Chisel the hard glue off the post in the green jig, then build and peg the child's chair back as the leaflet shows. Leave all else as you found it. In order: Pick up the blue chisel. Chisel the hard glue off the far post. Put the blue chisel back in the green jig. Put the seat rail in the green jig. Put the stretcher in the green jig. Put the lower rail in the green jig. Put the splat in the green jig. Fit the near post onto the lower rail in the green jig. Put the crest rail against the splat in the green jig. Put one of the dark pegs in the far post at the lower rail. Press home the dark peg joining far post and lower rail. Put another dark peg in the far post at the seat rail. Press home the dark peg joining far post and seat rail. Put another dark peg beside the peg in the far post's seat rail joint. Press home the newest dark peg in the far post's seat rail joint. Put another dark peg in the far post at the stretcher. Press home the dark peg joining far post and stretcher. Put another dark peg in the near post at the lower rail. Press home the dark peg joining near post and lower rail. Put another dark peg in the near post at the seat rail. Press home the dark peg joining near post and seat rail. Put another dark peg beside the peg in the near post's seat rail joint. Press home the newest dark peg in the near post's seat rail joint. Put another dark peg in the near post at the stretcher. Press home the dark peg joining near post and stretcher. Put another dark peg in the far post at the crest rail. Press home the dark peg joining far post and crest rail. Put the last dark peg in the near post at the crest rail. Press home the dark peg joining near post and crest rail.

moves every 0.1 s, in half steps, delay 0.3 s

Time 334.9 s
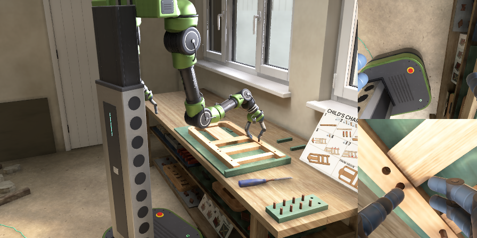C518 R599673690501600500402501520028t500475648i512520647m488520646e518624635 L442661771499600500595501531111t500565646i512437647m488437647e435624682

R509484380502534501500
R513492375502536501500
R513498370502536501500
R515500367503536499500
R516500369501536498500
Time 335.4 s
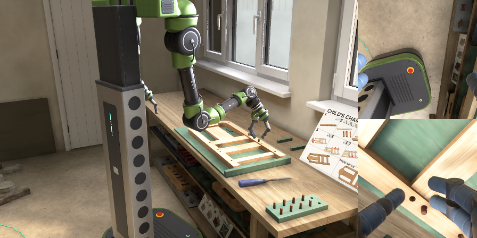C518 R601666672500600502407499538025t500478646i512520647m488520646e516625630 L442661771499600500595501531111t500565646i512437647m488437647e435624682

R516500374500536500500
R517498379500536500500
R516498381500536500500
R515500378500534500500
R513500375502534501500
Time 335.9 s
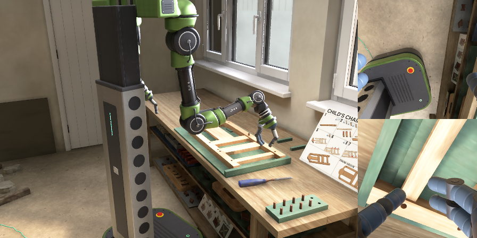C518 R605666645500600504421498561024t500479645i512520647m488520646e511626624 L442661771499600500595501531111t500565646i512437647m488437647e435624682

R512500369502536501500
R510498368503536499500
R511496371501536498500
R511496373500536500500
R513498375500536500500
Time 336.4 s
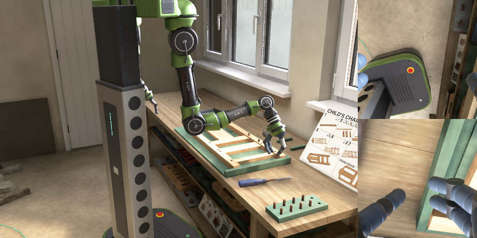C518 R608667619500600506439496579024t500479645i512520647m488520646e512626621 L442661771499600500595501531111t500565646i512437647m488437647e435624682

R512500376500536500500
R514498376500536500500
R513498375502536501500
R512498376502536501500
R512500376500536500500
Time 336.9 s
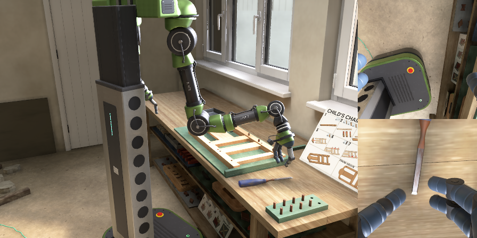C518 R611666592502600507462494592024t500479645i512520647m488520646e518625618 L442661771499600500595501531111t500565646i512437647m488437647e435624682

R509504380500534500500
R510508382500534500500
R509520391501532498500
R510530404501528498500
R508534422500522500500
